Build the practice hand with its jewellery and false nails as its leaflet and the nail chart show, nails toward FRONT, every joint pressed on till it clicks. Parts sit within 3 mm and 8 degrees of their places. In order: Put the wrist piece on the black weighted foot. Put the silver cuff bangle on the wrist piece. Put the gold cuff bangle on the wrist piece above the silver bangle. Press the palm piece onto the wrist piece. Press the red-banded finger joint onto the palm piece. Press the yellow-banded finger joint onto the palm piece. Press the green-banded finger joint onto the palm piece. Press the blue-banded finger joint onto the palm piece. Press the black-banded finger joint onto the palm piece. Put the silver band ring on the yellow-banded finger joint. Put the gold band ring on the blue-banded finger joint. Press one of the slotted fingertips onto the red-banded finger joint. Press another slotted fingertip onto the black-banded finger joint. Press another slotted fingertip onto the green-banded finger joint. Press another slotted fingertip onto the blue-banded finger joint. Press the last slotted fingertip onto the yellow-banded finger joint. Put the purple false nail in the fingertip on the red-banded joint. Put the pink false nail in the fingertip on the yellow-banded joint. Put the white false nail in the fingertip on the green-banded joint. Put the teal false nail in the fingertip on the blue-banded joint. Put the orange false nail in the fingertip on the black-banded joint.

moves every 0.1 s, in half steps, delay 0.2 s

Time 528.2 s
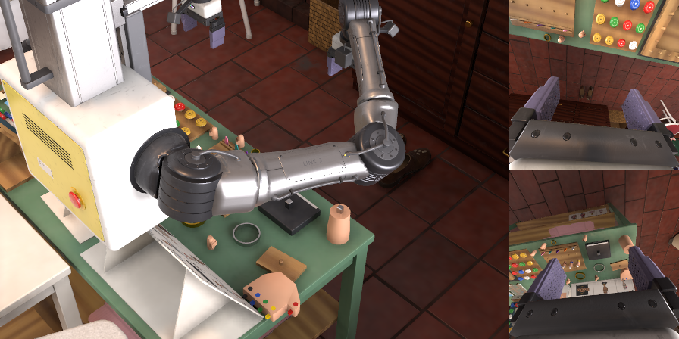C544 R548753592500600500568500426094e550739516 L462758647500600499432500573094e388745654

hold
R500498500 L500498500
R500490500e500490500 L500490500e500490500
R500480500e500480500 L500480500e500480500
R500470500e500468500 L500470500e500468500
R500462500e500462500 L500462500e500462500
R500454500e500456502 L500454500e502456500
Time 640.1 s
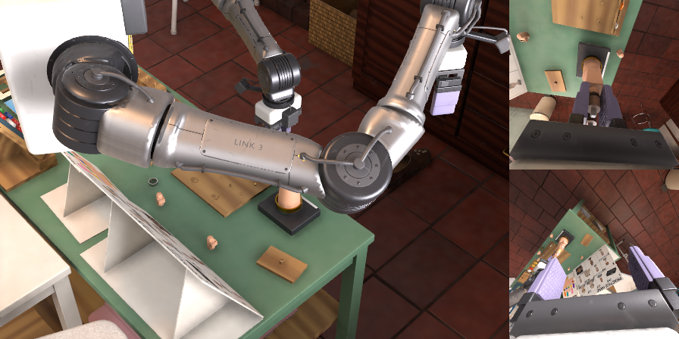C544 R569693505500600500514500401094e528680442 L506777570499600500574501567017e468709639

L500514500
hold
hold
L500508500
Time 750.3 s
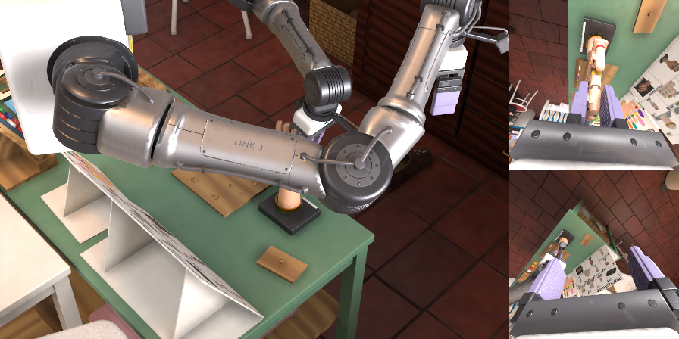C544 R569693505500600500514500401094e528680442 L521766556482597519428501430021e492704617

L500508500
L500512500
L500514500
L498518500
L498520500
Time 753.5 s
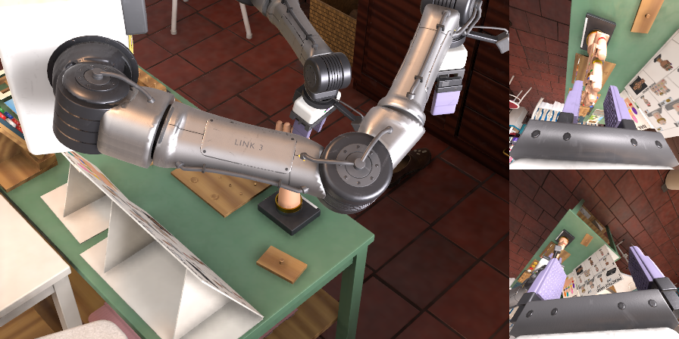C544 R569693505500600500514500401094e528680442 L519757558482597515440501420026e489701623

L477492534495432490500
L477498536497432490500
L477502536499432490500
L477508536501432488500
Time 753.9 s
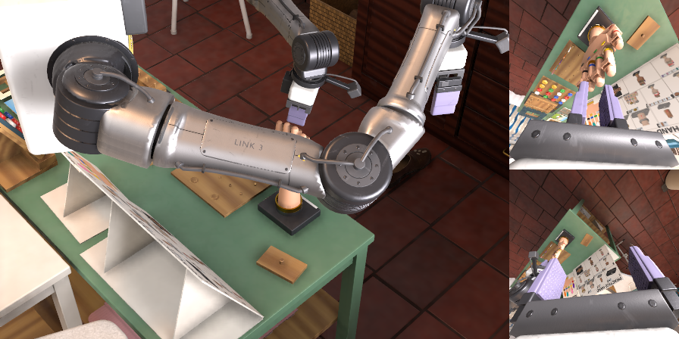C544 R569693505500600500514500401094e528680442 L514755565485599503484501401020e479703634

L477512536503432488500
L476516539503432490500
L478518538503432490500
L478524540505432491500
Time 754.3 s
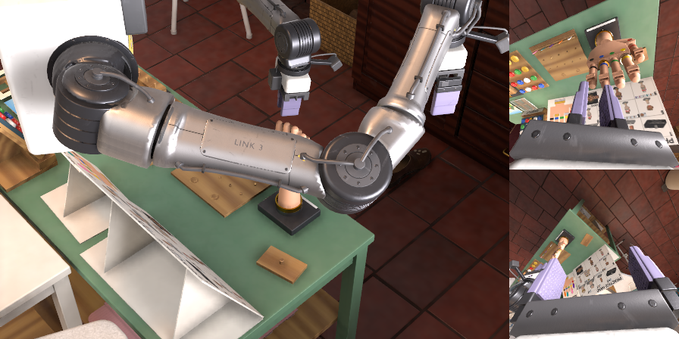C544 R569693505500600500514500401094e528680442 L509756572493600499534501406020e468704642

L478532540507432491500
L476548541509432493500
L476562541509432493500
L476572539512432495500
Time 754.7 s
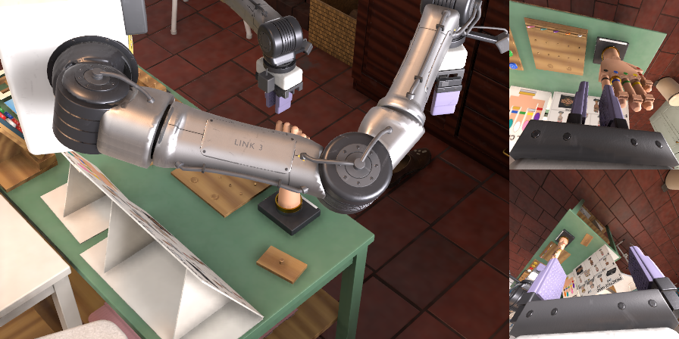C544 R569693505500600500514500401094e528680442 L505762580500600501575501434020e457707647

L474580541512432495500
L474582541512434497500
L474582543512432499500
L474582541512432499500
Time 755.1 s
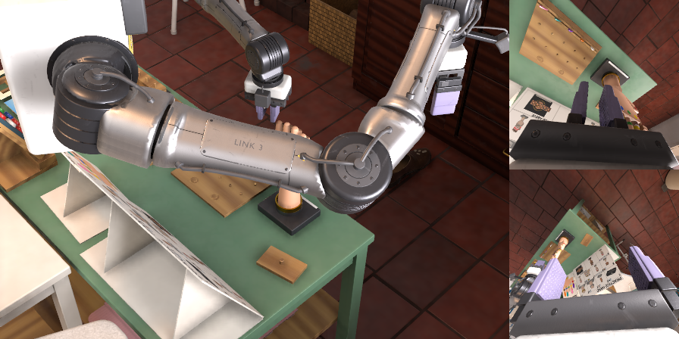C544 R569693505500600500514500401094e528680442 L499778589501600509598501479020e448713646

L472584539512432501500
L470584537512434503500
L471582537512434503500
L473576537511438505500
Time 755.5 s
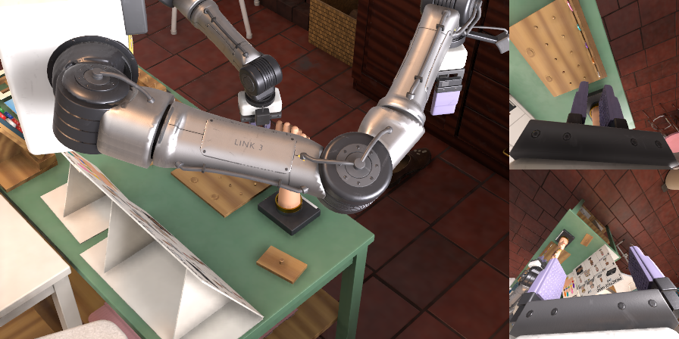C544 R569693505500600500514500401094e528680442 L494796597493598517596502529020e443720643

L477570532509444505500
L486556519506464503500
L495544507502486500500
L500524502
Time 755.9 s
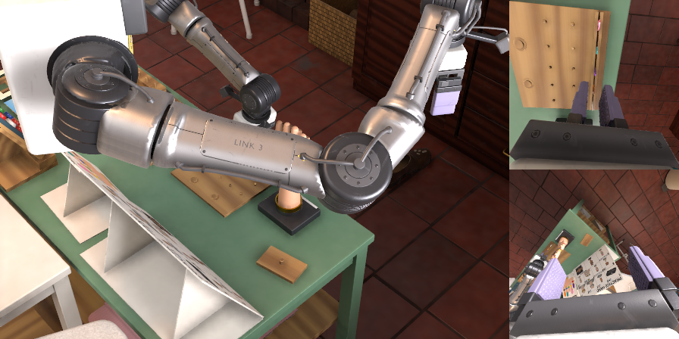C544 R569693505500600500514500401094e528680442 L489812605482597519575501566020e440726638

L500508502500500500500
hold
hold
hold
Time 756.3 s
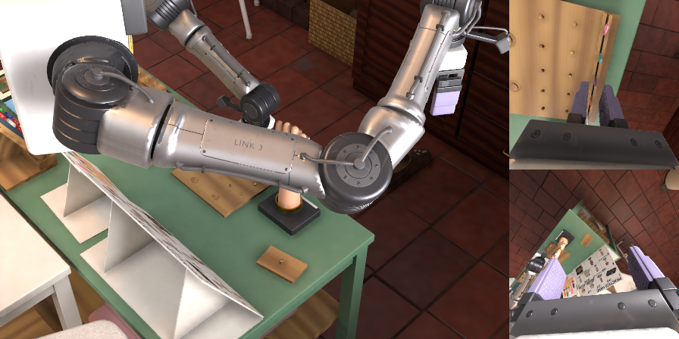C544 R569693505500600500514500401094e528680442 L488817605481596519573501569020e440728636

hold
L502510500
L502522502500502500500
L500524502
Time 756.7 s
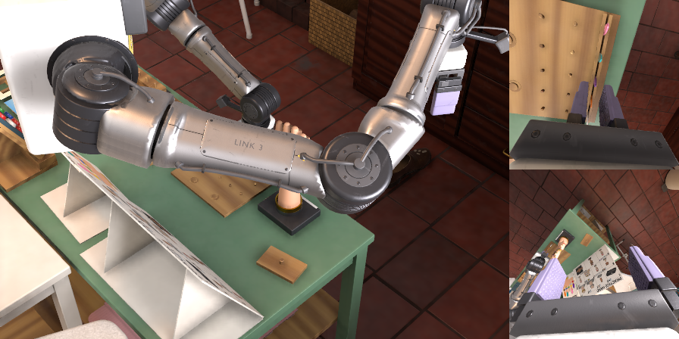C544 R569693505500600500514500401094e528680442 L489817605481596519573501568020e440728636

L500520500
L498512502
L500504500
hold
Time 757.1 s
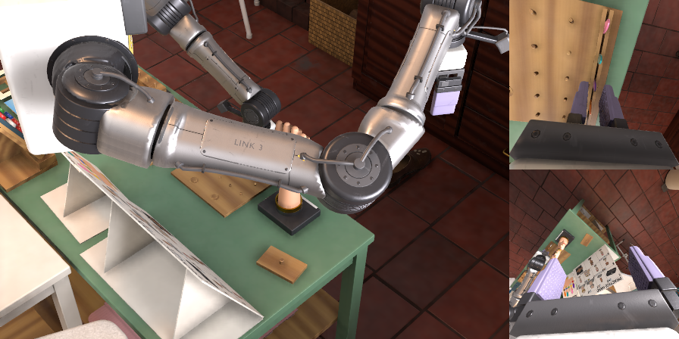C544 R569693505500600500514500401094e528680442 L489821605481596519574501568020e441730634

L500500500500500498480
hold
L500500500500500500500
hold
hold
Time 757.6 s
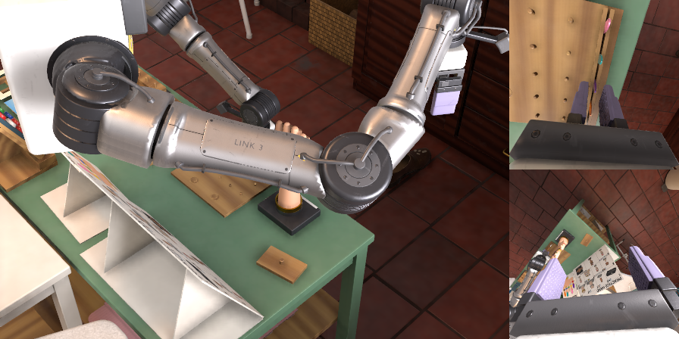C544 R569693505500600500514500401094e528680442 L489822605482597519574500568020e440730634

hold
hold
hold
hold
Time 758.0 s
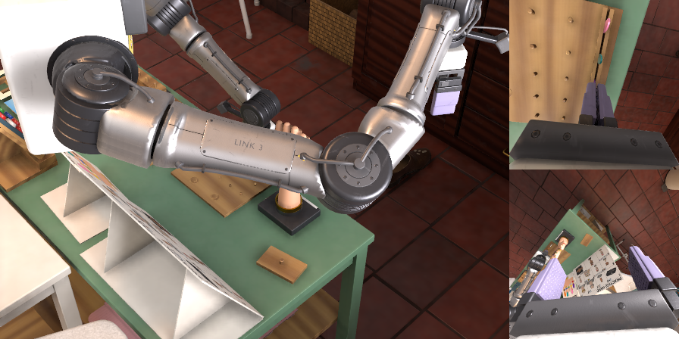C544 R569693505500600500514500401094e528680442 L489821605482597519574501568001e441730634

hold
L500486500
L502472500
L518462498502500502500
L539456492
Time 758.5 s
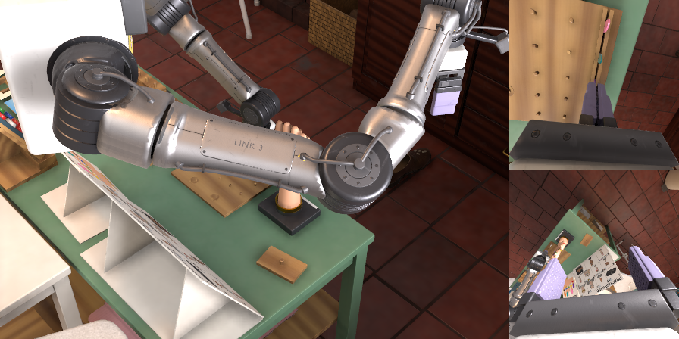C544 R569693505500600500514500401094e528680442 L489819605482597519574500568001e440728635

L568448481504500504500
L588440477507500505500e570492477
L595436468507500507500
L593434461507500507500
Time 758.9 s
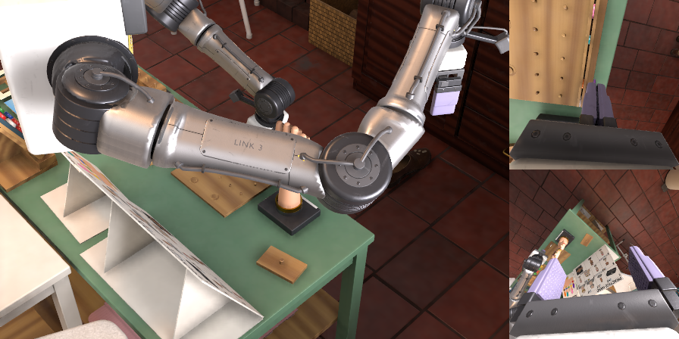C544 R569693505500600500514500401094e528680442 L502808602480595522574500568001e450727633

L583430450509500507500
L574428440509500507500
L562428432509500507500
L548428421507500507500
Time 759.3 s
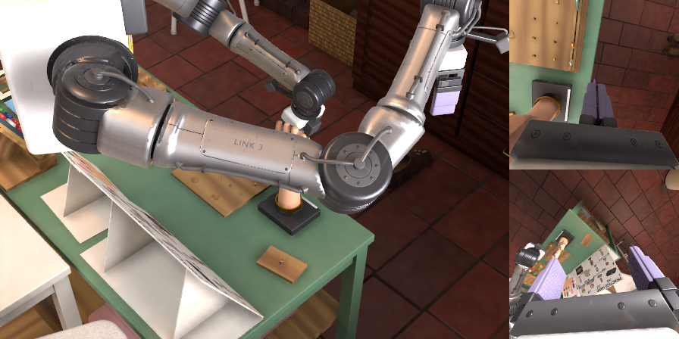C544 R569693505500600500514500401094e528680442 L520793592474593527573501568001e466725624

L538426412507500507500e571476449
L529426405509500507500e584452456
L521428404509500505500e588436455
L510434402507500505500e581434450
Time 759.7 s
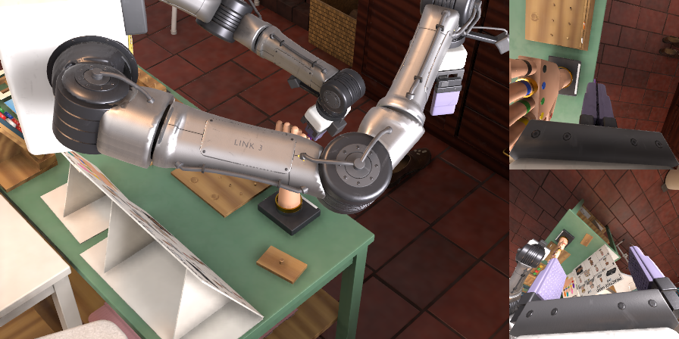C544 R569693505500600500514500401094e528680442 L528778574470590532574501568001e482720613

L501452407505498508500e567444445
L496472420505498506500e553458445
L493498448e532472463
L491516475500500502500e518484480
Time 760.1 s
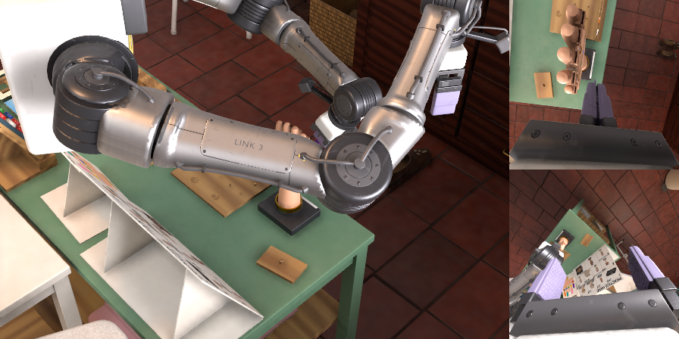C544 R569693505500600500514500401094e528680442 L530767555466587536573500568001e496708602

L493516495e507494493
hold
hold
hold
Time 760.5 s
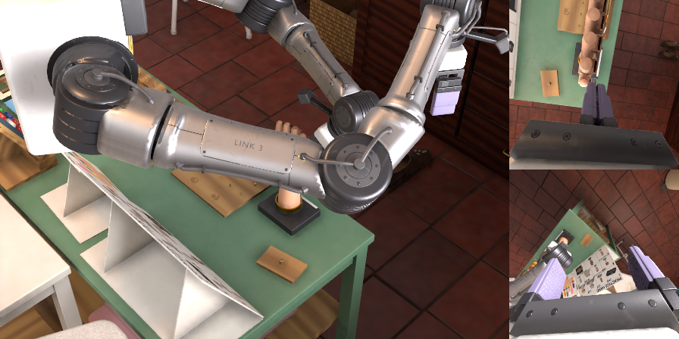C544 R569693505500600500514500401094e528680442 L529769552465587536573501568001e499706600

L500502500
L498504496502500502500
L495506494e507494489
L495506494502500502500e509488491
L500504498e509488493
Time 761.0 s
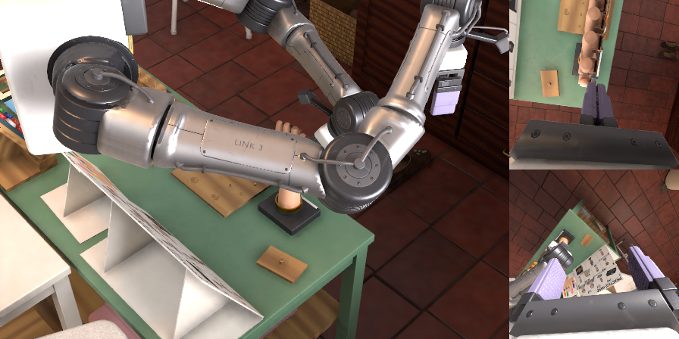C544 R569693505500600500514500401094e528680442 L528770551465586537573501568001e499706599

L500504498e504494498
L500504500
L500504500
L498504500
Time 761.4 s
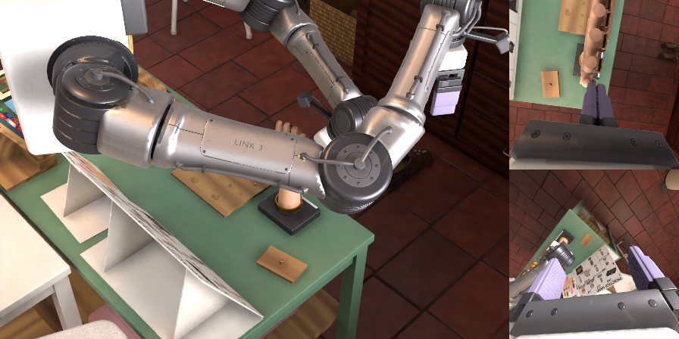C544 R569693505500600500514500401094e528680442 L528771551464586537573501568001e500704598

L500500500
hold
hold
hold
L498500500
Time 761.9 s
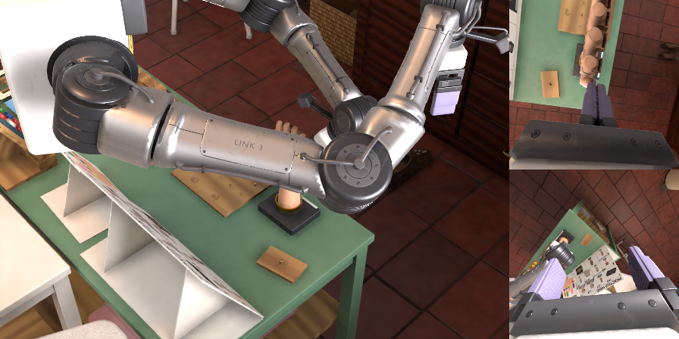C544 R569693505500600500514500401094e528680442 L528771551464586538573501568001e500704598

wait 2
L498500498
hold
L496498498
L498500498
L500502498
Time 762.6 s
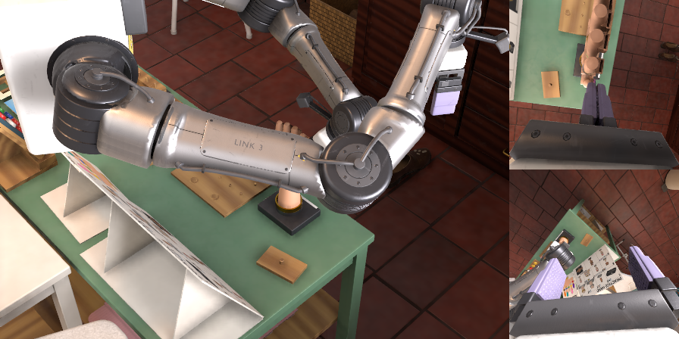C544 R569693505500600500514500401094e528680442 L527771551464586538573501568001e500704598

L502504498
L502504498
L502502498498500498500
L502502500493500495500
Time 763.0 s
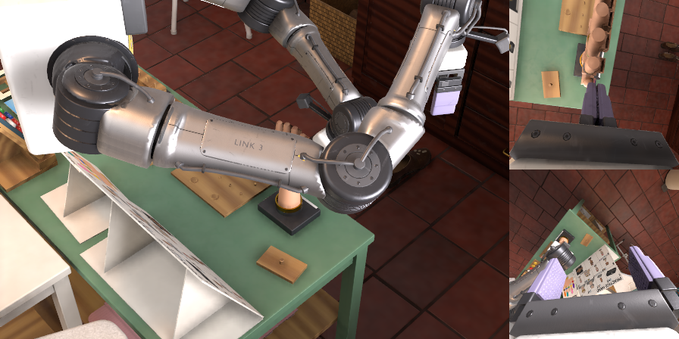C544 R569693505500600500514500401094e528680442 L528771550464586538573501568001e500705597

L500502502489500491500
L496504504485500487500
L497504506482500484500
L497504506480500484500
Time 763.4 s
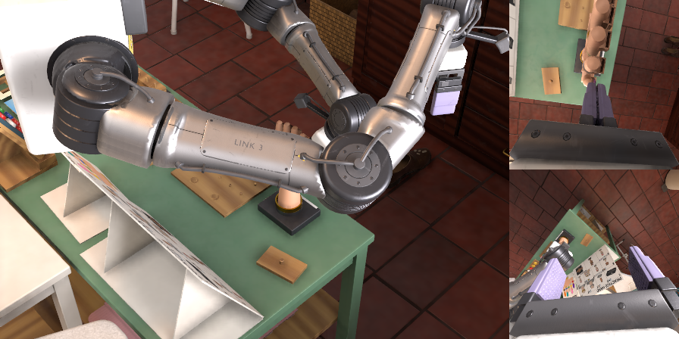C544 R569693505500600500514500401094e528680442 L528772551470590531573501568001e499705602

L496502504482500484500
L496502502487500487500
L498502502491500493500
hold
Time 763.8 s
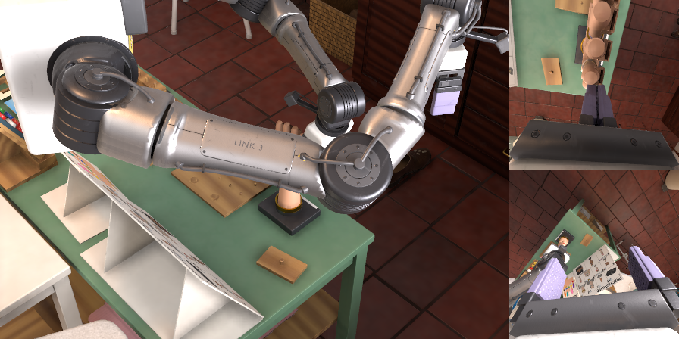C544 R569693505500600500514500401094e528680442 L527772552481596520573501568001e495705610

hold
L500500500500500500514
L500500500500500500509
hold
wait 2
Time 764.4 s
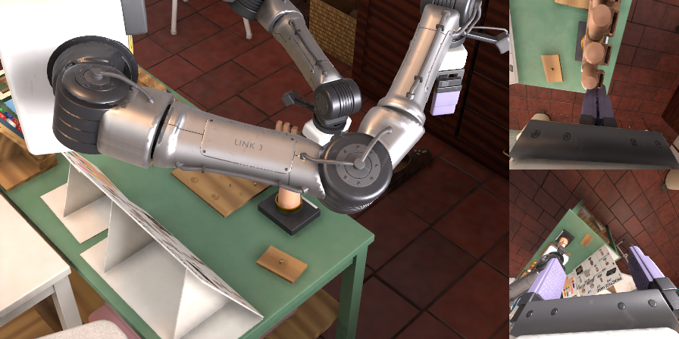C544 R569693505500600500514500401094e528680442 L527772552482597518573501568001e494706611

hold
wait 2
L500474500
L500450500
L500440502
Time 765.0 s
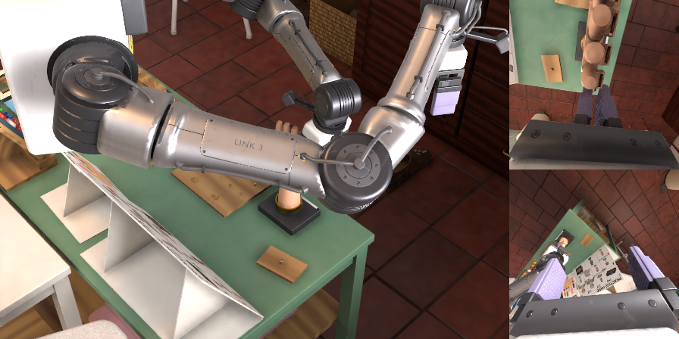C544 R569693505500600500514500401094e528680442 L527772552481597518573501568010e494705612

L497446506500500500510
L487458515
L479468528498500498500
L466474546496498496500e474480559
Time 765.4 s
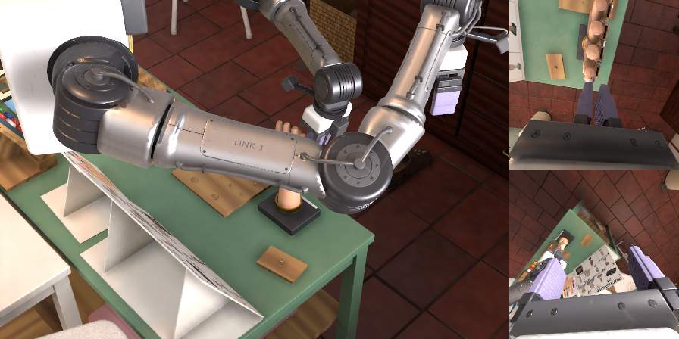C544 R569693505500600500514500401094e528680442 L526760553482597518573501568010e495700616

L454476561496498496500
L449488569496500496500
L445502572493500495500
L447518570493500495500
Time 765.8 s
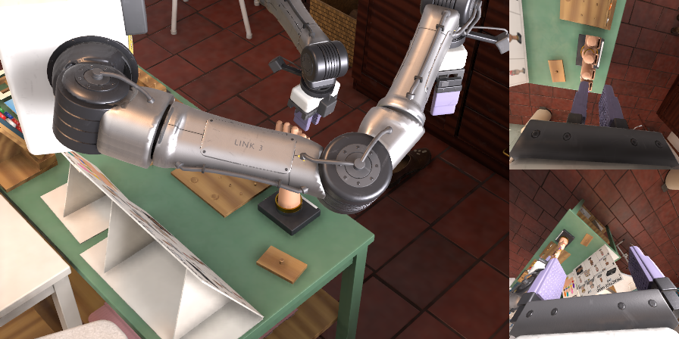C544 R569693505500600500514500401094e528680442 L518755563485598515573501568020e486696630

L450532565496500496500
L456548559496500496500
L457562556496498496500
L454576561496498496500
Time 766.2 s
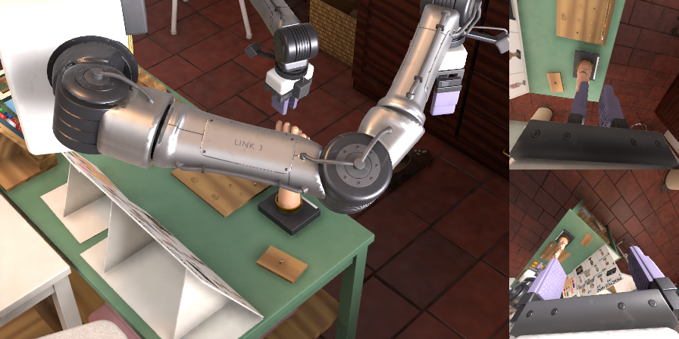C544 R569693505500600500514500401094e528680442 L507759577488599511573501568020e472696644

L450582565496500496500
L450584567495500494500e435502533
L452584567495500494500
L454582563495500494500
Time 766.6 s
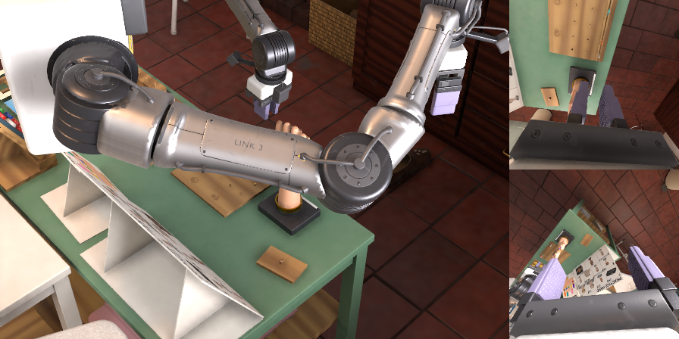C544 R569693505500600500514500401094e528680442 L497776590491599508573501569020e458698651

L452584563493500495500
L450582565493500495500
L452582565495498494500
L454578561495498494500
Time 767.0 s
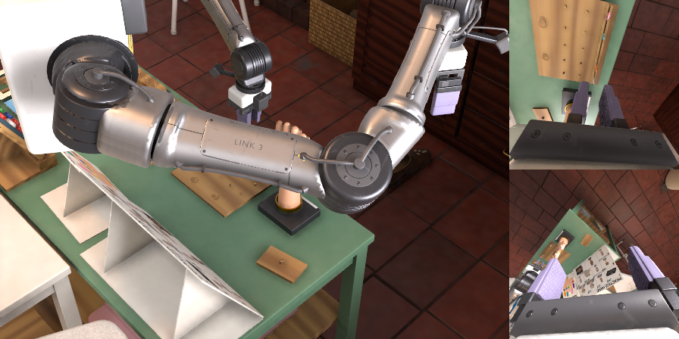C544 R569693505500600500514500401094e528680442 L487794604495600504573501569020e446700655

L457572556496500496500
L466560546498500496500
L479546530
L489538515498500498500
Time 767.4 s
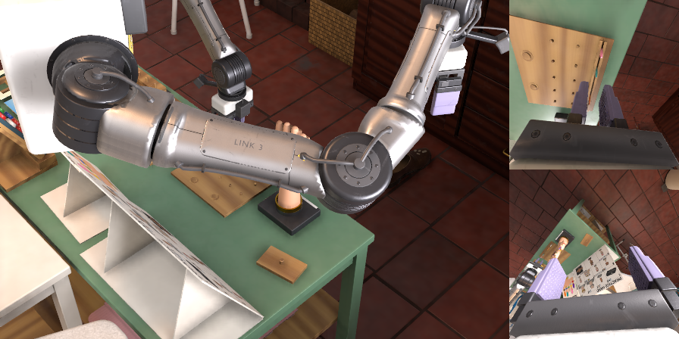C544 R569693505500600500514500401094e528680442 L477810617498600501572501569020e440702655

L497530506e509514491
L498518502
L500506500
hold
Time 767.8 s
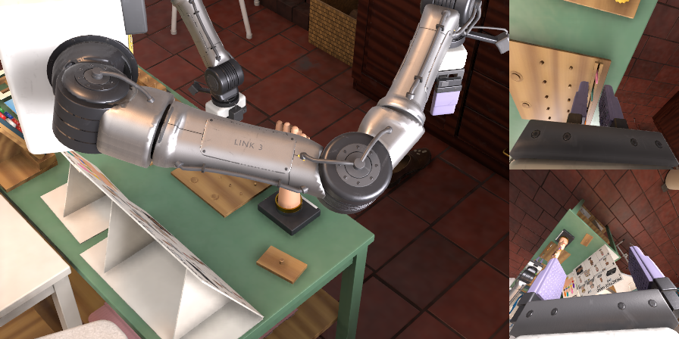C544 R569693505500600500514500401094e528680442 L475817620499600499572501569020e440705654

hold
L504510500500502500500
L508520499500504500500
L506524497500504500500
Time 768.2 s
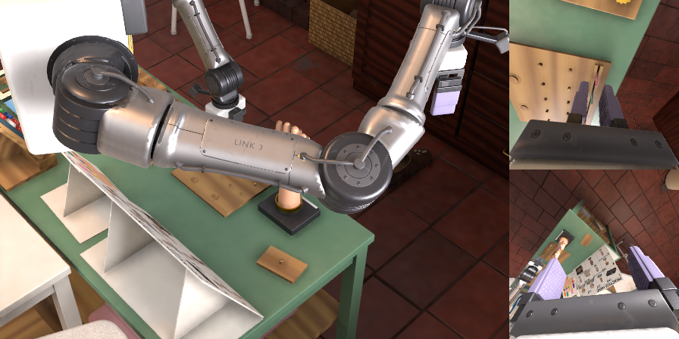C544 R569693505500600500514500401094e528680442 L475818620499600500572501569020e441706653

L502518500
L500510502
L500504502
hold
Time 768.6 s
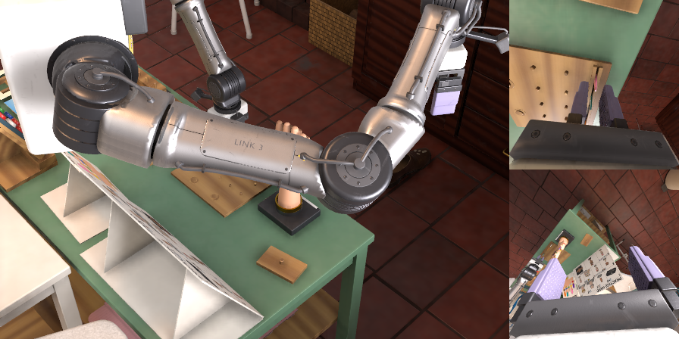C544 R569693505500600500514500401094e528680442 L476822619499600500574501567020e442708651

L498500500500500500480
L500500500
hold
hold
hold
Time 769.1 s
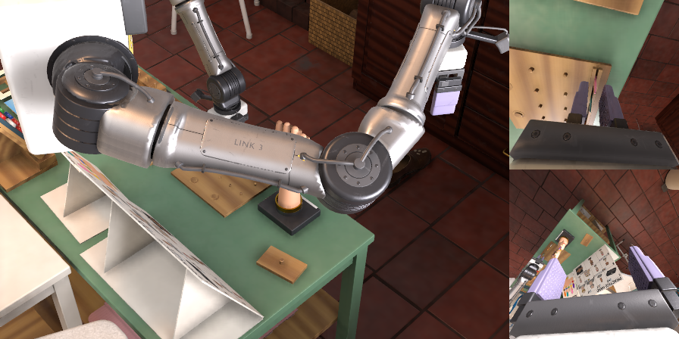C544 R569693505500600500514500401094e528680442 L476822620499600500574501567020e442708651

hold
hold
hold
hold
